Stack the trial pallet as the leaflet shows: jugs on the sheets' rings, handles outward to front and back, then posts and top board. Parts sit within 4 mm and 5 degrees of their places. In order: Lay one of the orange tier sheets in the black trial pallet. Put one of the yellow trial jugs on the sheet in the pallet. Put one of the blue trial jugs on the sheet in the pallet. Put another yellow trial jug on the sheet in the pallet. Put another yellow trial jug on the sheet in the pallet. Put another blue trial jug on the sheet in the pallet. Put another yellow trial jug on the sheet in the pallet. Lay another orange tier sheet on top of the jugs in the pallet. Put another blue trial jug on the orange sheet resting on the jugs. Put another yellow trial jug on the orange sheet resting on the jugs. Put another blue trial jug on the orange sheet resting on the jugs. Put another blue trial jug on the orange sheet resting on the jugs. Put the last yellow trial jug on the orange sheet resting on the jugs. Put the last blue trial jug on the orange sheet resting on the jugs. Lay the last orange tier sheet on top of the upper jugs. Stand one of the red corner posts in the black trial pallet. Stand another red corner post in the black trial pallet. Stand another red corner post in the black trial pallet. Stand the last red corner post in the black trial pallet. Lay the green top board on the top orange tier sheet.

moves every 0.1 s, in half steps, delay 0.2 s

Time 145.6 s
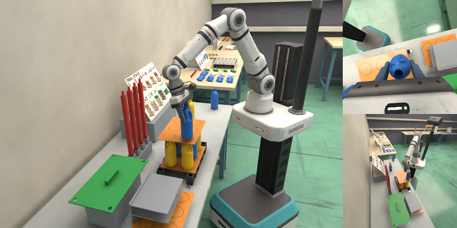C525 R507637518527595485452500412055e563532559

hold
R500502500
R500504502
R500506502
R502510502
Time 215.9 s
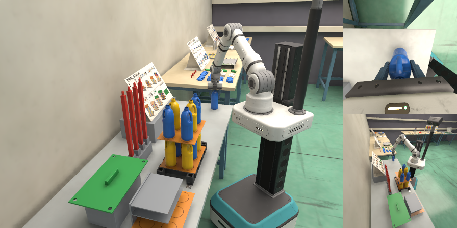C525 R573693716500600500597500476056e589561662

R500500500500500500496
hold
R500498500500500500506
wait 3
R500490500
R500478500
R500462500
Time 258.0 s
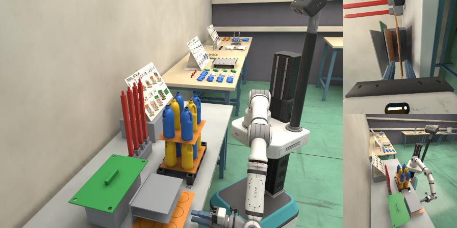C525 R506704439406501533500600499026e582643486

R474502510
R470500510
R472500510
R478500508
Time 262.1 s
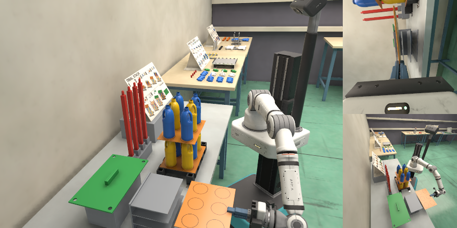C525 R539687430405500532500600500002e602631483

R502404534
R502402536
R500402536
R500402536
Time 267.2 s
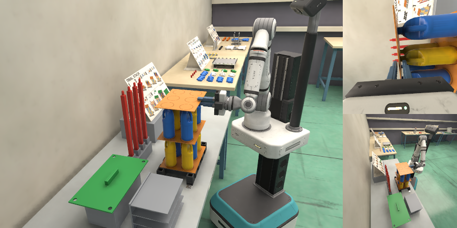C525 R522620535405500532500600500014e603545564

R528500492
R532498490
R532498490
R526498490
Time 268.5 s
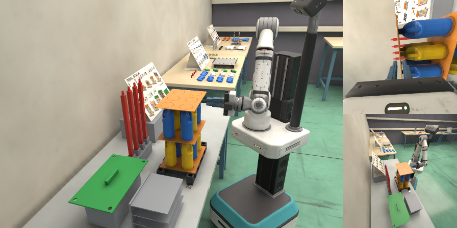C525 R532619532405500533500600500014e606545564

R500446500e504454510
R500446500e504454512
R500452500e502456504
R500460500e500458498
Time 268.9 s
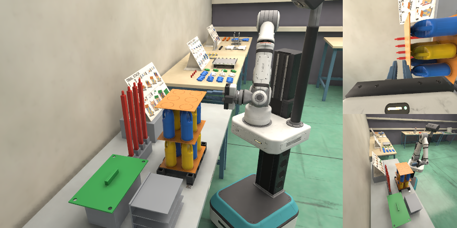C525 R532608532405500532500600500014e606535566

R500462500e498458496
R500460500e500458498
R500458500e500458500
R500458500e500458500
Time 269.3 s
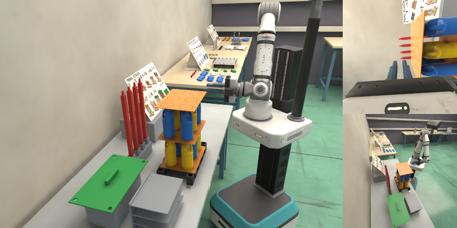C525 R532601532405500532500600500014e606528565

R500464500e498458494
R500474500e496464486
hold
R500498500
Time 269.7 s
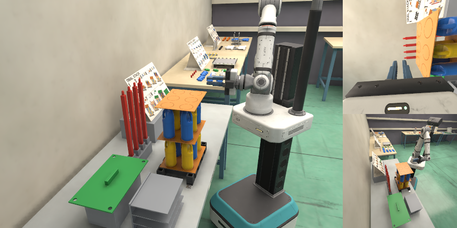C525 R532593532405500532500600500014e606520565

hold
hold
hold
B500500501
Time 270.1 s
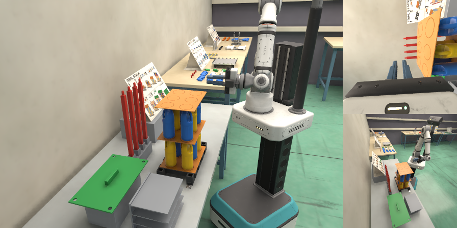C525 R532592532405500532500600500014e606517564

B502500508
B505500520
B508500537
R500500498 B512500554
R502500498 B515501570
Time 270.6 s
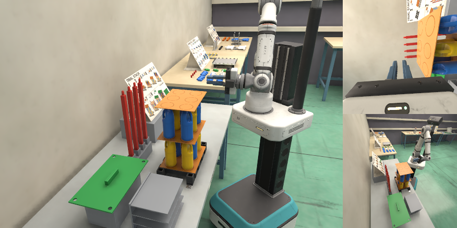C525 R532592528405500530500600500014e605517562

B518501584
R500500498500498500500 B519502595
R502498500 B520502605
B522504613
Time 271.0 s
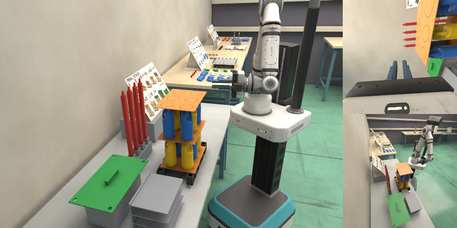C525 R536592513402500518500600500014e604517557

B523505615
B521503610
B518503605
B519507595
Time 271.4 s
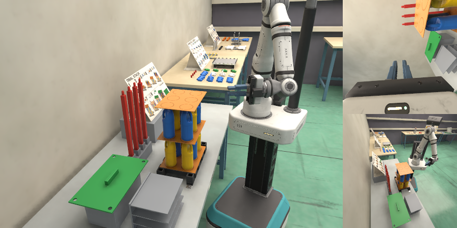C525 R549593489400500494500600500014e605517549

B517507580
B511503564
R492496516 B508505552
B505508534
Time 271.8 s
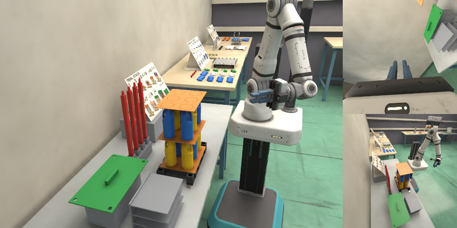C525 R567592471405500470500600500014e608517540

B501507520
R494498506 B502507511
R494496506500502500500 B507508506
R500500496500502500500 B515508502
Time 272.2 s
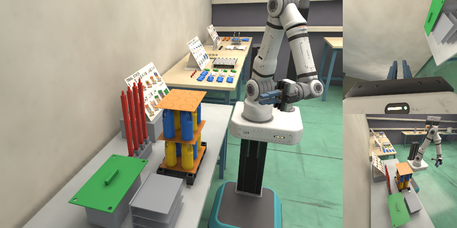C525 R572592467406500465500600499014e609517539

B524507496
B532506490
B538505486
B543504485
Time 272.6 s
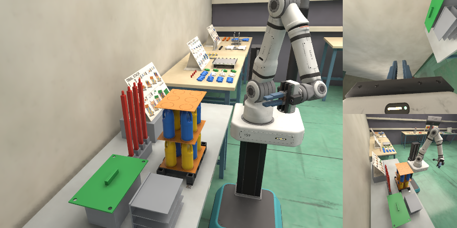C525 R573592459407500463500600499014e609517533

B548504484
R500500500 B552503484
B554503484
B555502484
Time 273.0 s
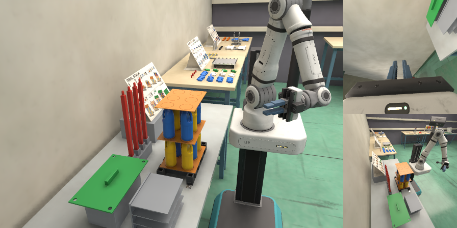C525 R568592441407500463500600499014e603517516

B554501484
B552501483
B549500483
B545500483
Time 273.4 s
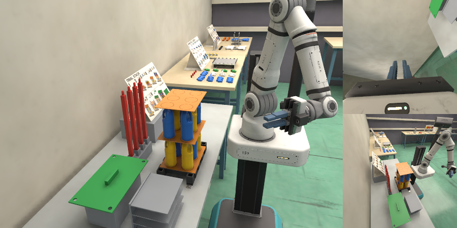C525 R560592417407500463500600499014e595517490

B539499483
B532499484
B525498485
B517498487
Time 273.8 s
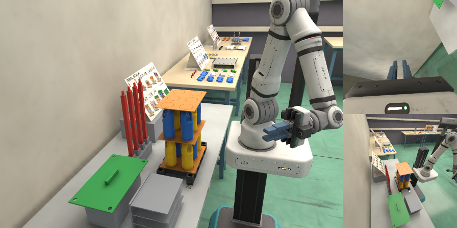C525 R554592401407500463500600500014e590517474

B508498489
hold
hold
hold
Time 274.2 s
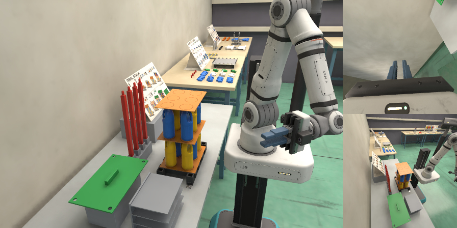C525 R552592397406500465500600500014e588517470

hold
R494500500500502498534 B500500500
R490500504498506498500
R480500506496512496500
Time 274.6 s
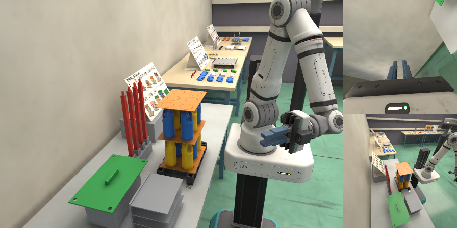C525 R551592398406500465500600499016e588517470

R472500506494516494500
R464502508492520492500
R456504514490526490500
R448506518490530490500
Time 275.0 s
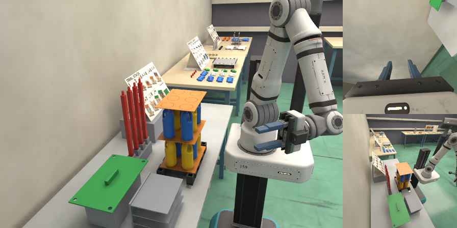C525 R547592399404502473503600496048e587517469

R444506520488532488500
R444504524486534488500
R444504526486536488500
R446506526486534490500
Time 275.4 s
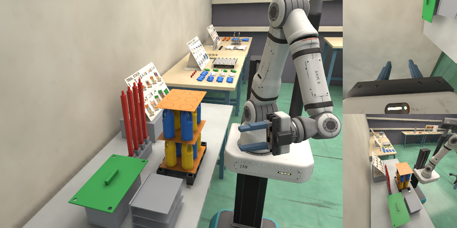C525 R536593403401509494509599486048e585518466

R448508526486534490500
R450506528484534490500
R450506528484534490500
R450506530484534492500
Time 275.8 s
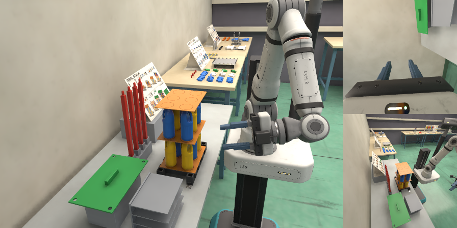C525 R524595408403517518512596474048e582518463

R450506532484534492500
R452506532484534492500
R454506532484534494500
R454506534484534494500
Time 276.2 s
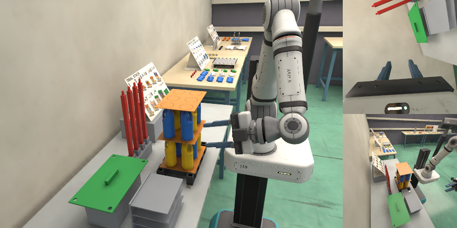C525 R513596416413527540509590458048e576519461

R454508534482534494500
R456506536482534494500
R460506536482534496500
R462506536482534496500
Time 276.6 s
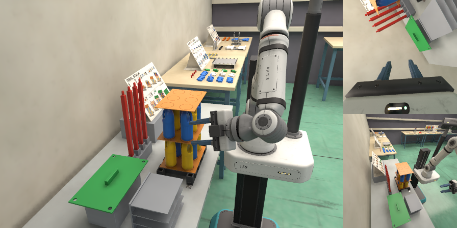C525 R503598423426537557501584446048e571520459

R462508538482534498500
R464508538482534498500
R464508538482534498500
R464506536482534498500
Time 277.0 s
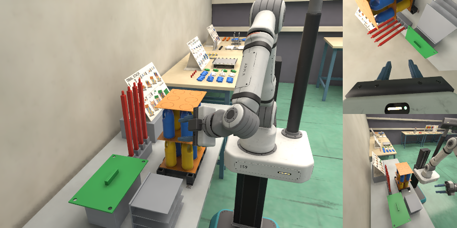C525 R496599430441545566490578438048e567521459

R464506538482532498500
R466506538482532500500
R466504540482534500500
R464502538480534500500
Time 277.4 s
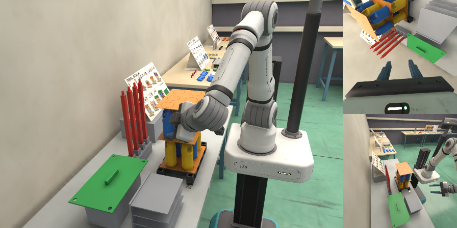C525 R488601439460556572473568432048e560522460

R464504538480534502500
R464504538482534502500
R464504540482534502500
R464504540482532504500
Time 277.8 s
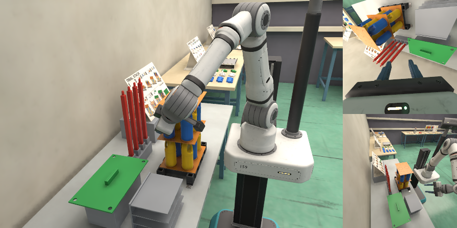C525 R481602446476565572458560432048e555522462

R466504542482532504500
R466502544482534504500
R464500546482534504500
R464498548482534506500
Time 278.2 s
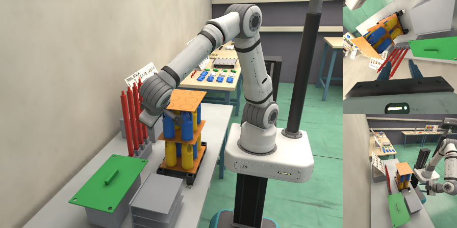C525 R474603454491574567441550437048e549524465

R464498548482532506500
R464498548482532506500
R462496550482534508500
R462494552482534508500
